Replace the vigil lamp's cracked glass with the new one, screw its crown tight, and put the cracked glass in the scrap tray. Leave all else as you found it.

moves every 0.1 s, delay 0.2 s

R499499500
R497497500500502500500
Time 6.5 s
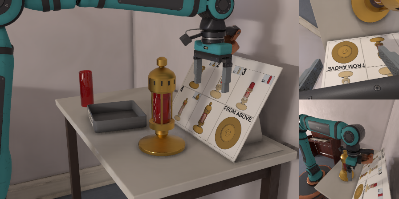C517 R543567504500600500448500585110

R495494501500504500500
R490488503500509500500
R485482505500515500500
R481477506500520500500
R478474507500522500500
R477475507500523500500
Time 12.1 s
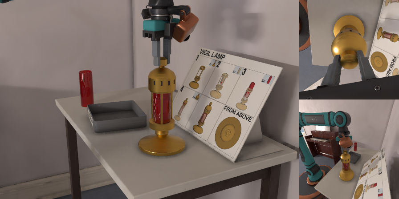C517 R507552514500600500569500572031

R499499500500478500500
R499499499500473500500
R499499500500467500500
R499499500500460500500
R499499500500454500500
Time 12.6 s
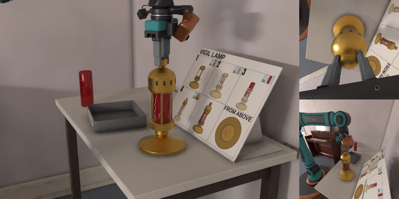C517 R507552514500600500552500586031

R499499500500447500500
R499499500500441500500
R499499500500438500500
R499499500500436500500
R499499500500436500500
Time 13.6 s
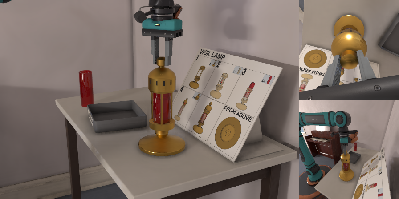C517 R507552514500600500412500548031

R499499500501436500500
R499499500501436500500
R499499500501436500500
R499499500501436500500
R499499500501436500500
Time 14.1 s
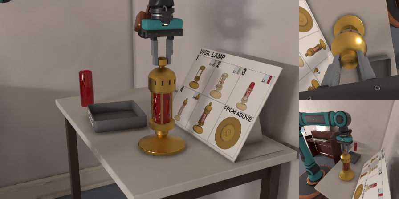C517 R508552514500600500409500458031

R499499500501437500500
R498499500501445500500
R498499500501456500500
R498499500501472500500
hold
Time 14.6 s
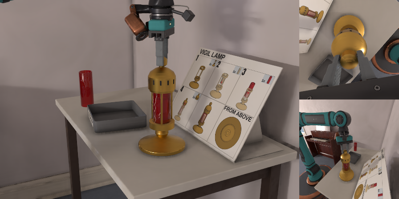C517 R508552514500600500477500403031

hold
hold
hold
R498499500501500500514
hold
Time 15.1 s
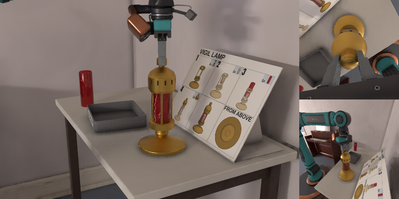C517 R508552514500600500502500400031

hold
hold
R500499500500504500500
R500499499500523500500
R500499499500544500500
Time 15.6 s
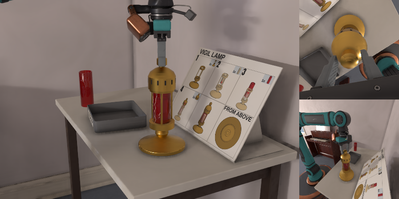C517 R507552514500600500502500400045

R499499499500560500500
R499499500500566501500
R499499500500568501500
R499499500500569500500
R499499499500569500500
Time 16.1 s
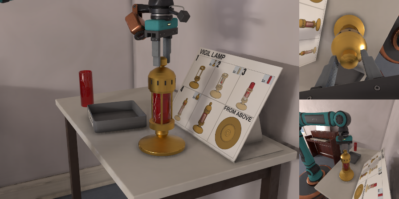C517 R507552514500600500438500422045

R499498499500569500500
R499498499500569500500
R499499500500568500500
R499499500500568499500
R499499500500568499500
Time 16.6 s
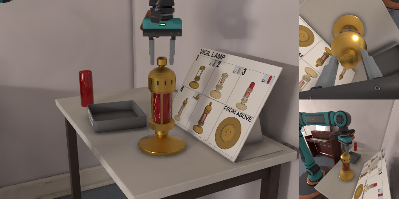C517 R508551514499600500401499510045

R499499499500569499500
R499499499500569500500
R499499499500569500500
R499499500500569500500
R499499500500569500500
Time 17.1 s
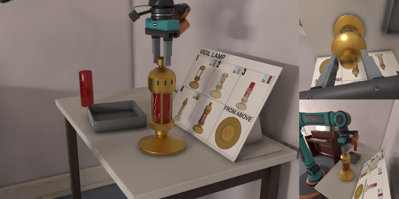C517 R507552514500600500454500589045

R499499500500568500500
R499499499500568500500
R499499499500568500500
R499499499500569500500
R499499500499569500500
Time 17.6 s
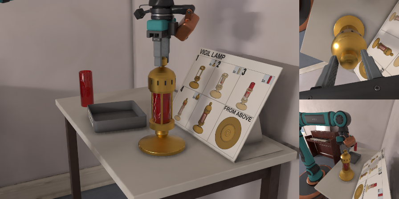C517 R507552514500600501550500587045

R499499500499569500500
R499499500500568500500
R499498499500568500500
R499498499500567500500
R500499499500558501500
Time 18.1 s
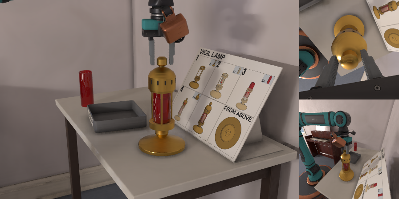C517 R507552514500600500600500505045

R500499500500546501500
R499499500500529500500
hold
hold
R499499499500501500460
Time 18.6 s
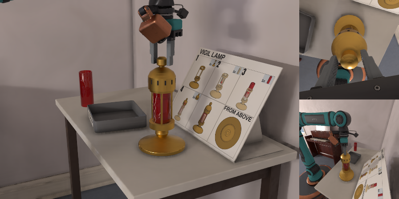C517 R508552514500600500579500439045

R500499499500500500460
R499499499500499500467
R499499500
R499499500500498500500
R499499500500489500500
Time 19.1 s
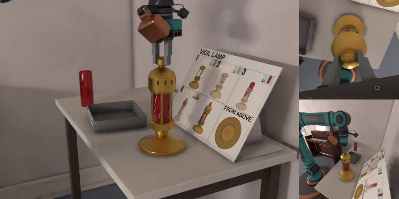C517 R508551514500600500578500437031

R499499500500476500500
R499499500500458500500
R499499500500444500500
R499499500500436500500
R499499500500433500500
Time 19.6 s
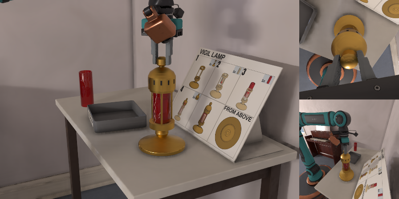C517 R508551514500600500594500465031

R499499500500432500500
R499499500500432500500
R499499500500432500500
R499499500500432500500
R499499500500432500500
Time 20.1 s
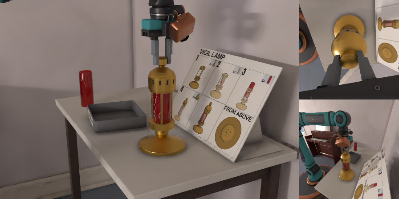C517 R508551514500600500582500558031

R499499500500431500500
R499499500500431500500
R499499500500431500500
R499499500500432500500
R499499500500432500500
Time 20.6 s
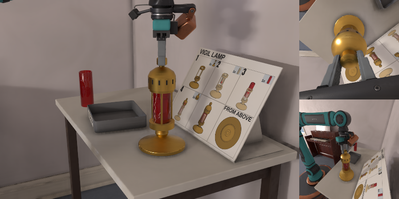C517 R508551514500600500496500600031

R499499500501432500500
R499499500501432500500
R499499500501432500500
R499499500501432500500
R499499500501432500500
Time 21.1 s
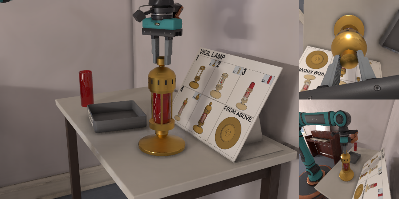C517 R508551514500600500414500551031

R499499500501432500500
R499499500501432500500
R499499500500431500500
R499499500500431500500
R499499500500432500500
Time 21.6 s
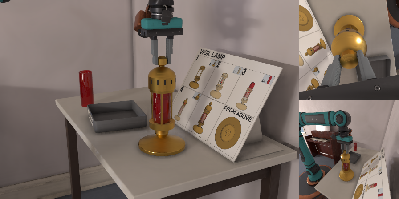C517 R508551514500600500410500456031

R499499500500432500500
R499499500500434500500
R499499500500442500500
R499499500500454500500
R499499500500471500500
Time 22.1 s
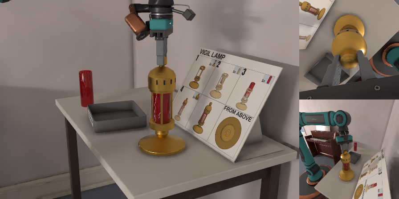C517 R508551514500600500486500401031

hold
hold
hold
hold
R499499500500500500514
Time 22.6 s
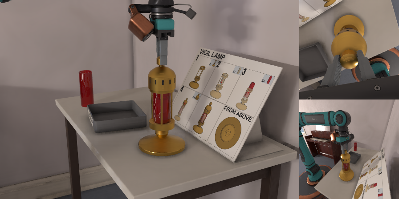C517 R508551514500600500520500402031

hold
hold
R499499499
R499499499500504500500
R499499499500523500500
R499499500500545500500
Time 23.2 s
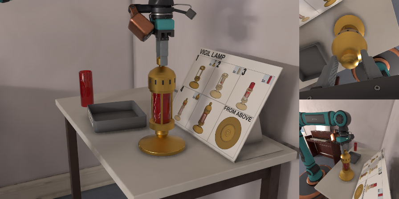C517 R507551514500600500520500402045

R499499500500562500500
R499499500500569500500
R499499499501570500500
R499499499501571500500
R499499499501571500500
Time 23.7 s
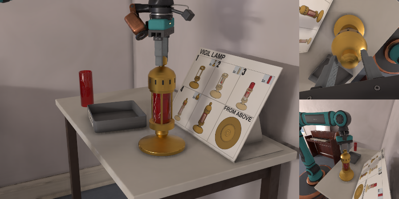C517 R507551514500600500460500408045

R499499499500571500500
R499499499500571500500
R499499500500571500500
R499499500500571500500
R499499500500571500500
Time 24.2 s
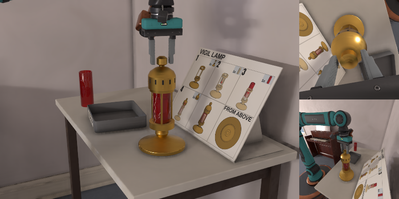C517 R507551514500600500401500487045

R499499499500571500500
R499499499500571500500
R499499499500571500500
R499499500500571500500
R499499500500571500500
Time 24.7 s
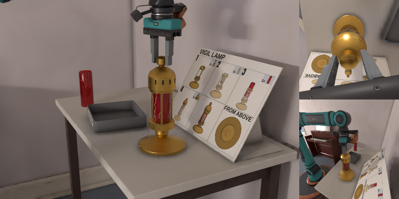C517 R507551514499600500438500579045

R499498500500571500500
R499498499499571500500
R499499499499571500500
R499499499499571500500
R499499500500571500500
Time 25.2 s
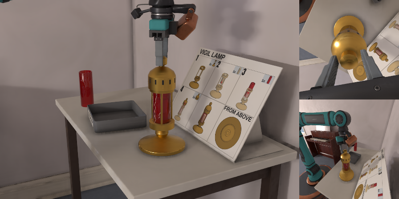C517 R507551514499600501536500593045

R499499500500571500500
R500499500500571500500
R500499500499571500500
R499499499499569500500
R499499499500560500500
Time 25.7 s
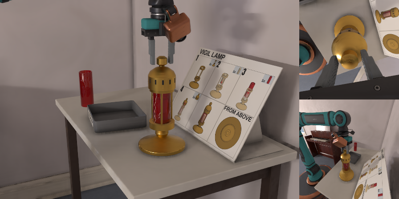C517 R507551514500600501599500517045

R499499499500547500500
R499499500500529500500
R499499500
hold
R499499499500501500460
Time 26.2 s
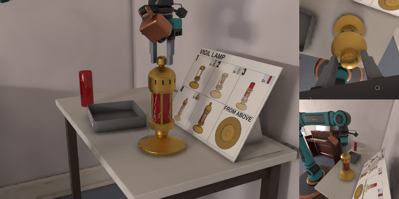C517 R507551514500600500581500441045

R499499499500500500460
R499499499500500500467
R499499500
R499499500500498500500
R499499500500488500500
R499499500500475500500
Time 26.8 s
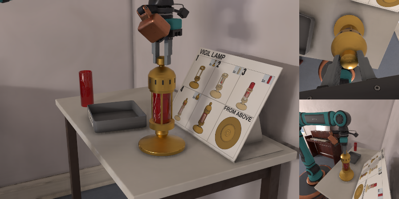C517 R508551514500600500578500437031

R499499500500458500500
R499499500500445500500
R499499500500436500500
R499499500500433500500
R499499500500432500500
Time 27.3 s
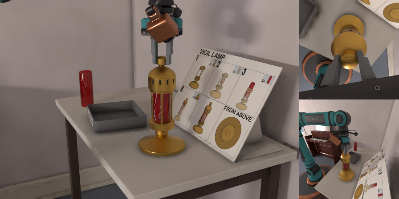C517 R508551514500600500596500474031

R499499500500432500500
R499499500500432500500
R499499500500432500500
R499499500500431500500
R499499500500431500500
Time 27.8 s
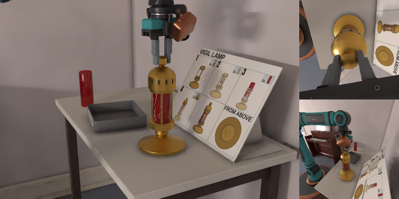C517 R508551514500600500576500566031

R499499500500432500500
R499499500500432500500
R499499500500432500500
R499499500500432500500
R499499500500432500500
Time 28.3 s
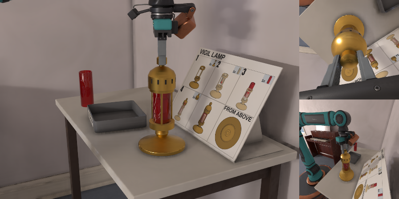C517 R508551514500600500486500599031

R499499500500432500500
R499499500500431500500
R499499500500431500500
R499499500500431500500
R499499500500432500500
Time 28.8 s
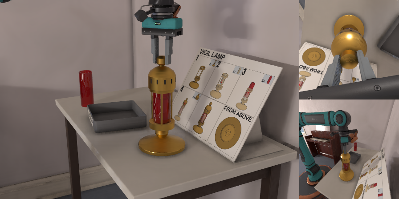C517 R508551514500600500410500543031

R499499500500432500500
R499499500500432500500
R499499500500432500500
R499499500500432500500
R499499500500432500500
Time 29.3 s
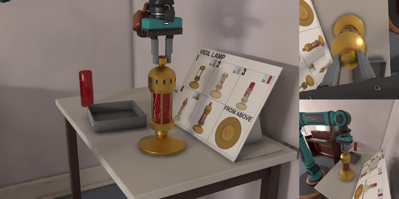C517 R508551514500600500415500447031

R499499500501433500500
R499499500501442500500
R499499500501454500500
R499499500501472500500
R499499500500486500500
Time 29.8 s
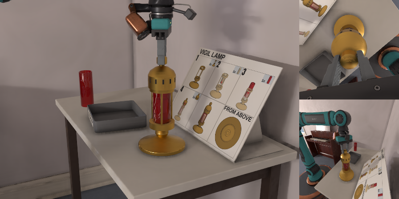C517 R508551514500600500495500400031

hold
hold
hold
R499499500501500500514
hold
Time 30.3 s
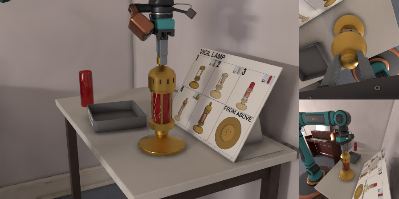C517 R508551514500600500520500402031

hold
R499499499500500500500
R499499499500504500500
R499499499500523500500
R499499500500545500500
R499499500500562500500
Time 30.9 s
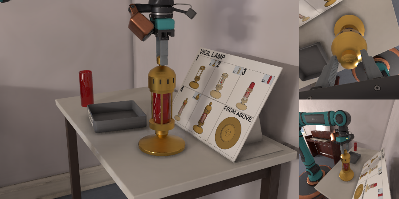C517 R507551514500600500519500402045

R499499500500569500500
R499499499500571500500
R499499499500571500500
R499499499500571500500
R499499500500571500500
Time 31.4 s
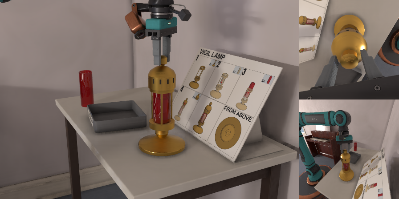C517 R507551514500600500442500418045

R499499500501571500500
R499499500501571500500
R499498499500571500500
R499498499500571500500
R499499499500571500500
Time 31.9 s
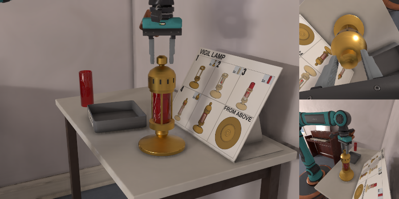C517 R507551514500600500402500518045

R499499499500571500500
R499499499500571500500
R499499500500571500500
R499499500500571500500
R499499500499571500500
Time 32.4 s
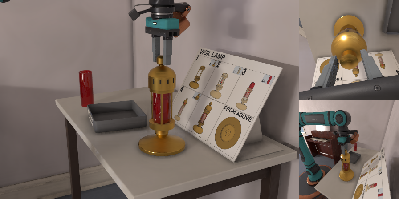C517 R507551514499600500456499590045

R499499499499571500500
R499499500499571500500
R499499500500571500500
R499499500500571500500
R499499499500571500500
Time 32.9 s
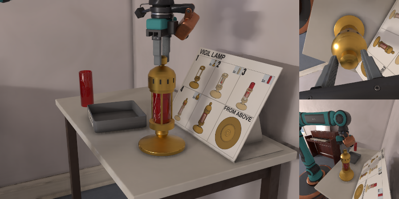C517 R507551514500600500563500578045

R499499499500571500500
R499499499499571500500
R499499500500569500500
R500499500500560500500
R500499500500547500500
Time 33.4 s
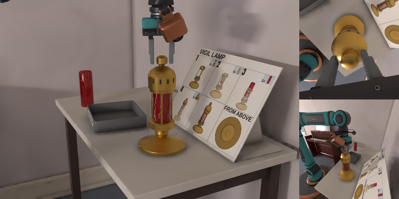C517 R507551514500600501600500496045

R499498499500529501500
hold
hold
R499499500500501500460
R499499500500500500460
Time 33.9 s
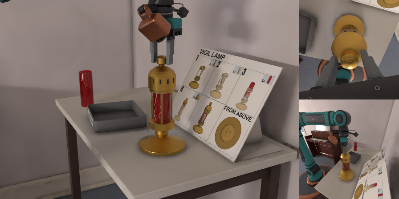C517 R507551514500600500579500438045

R499499500500500500460
R499499500
R499499500500498500500
R499499500500488500500
R499499500500475500500
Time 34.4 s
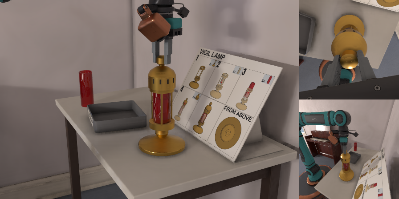C517 R507551514500600500578500437031

R499498500500457500500
R499498500500443500500
R499498500500434500500
R499497500500430499500
R499497500500429500500
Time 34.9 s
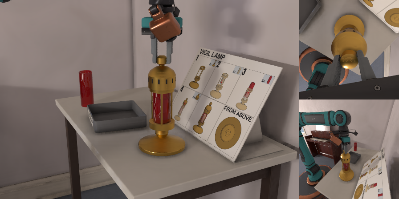C517 R508551514500600500599501484031

R499497500501429500500
R499497500501429500500
R499497500501429500500
R499497500501429500500
R499497500501430500500
